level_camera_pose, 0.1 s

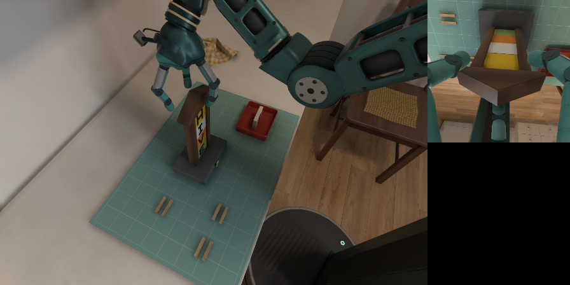R -55 389 389, 6 99 -11, 80 2 60, 80, tips 0 -48 153, 42 24 152, -42 24 152. Camera 664, 0 83 56, 100 -1 0
R486597347506599489580502560080t500500500i500500500m500500500

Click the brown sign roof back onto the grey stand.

R486591347506599489580502560079m501500500
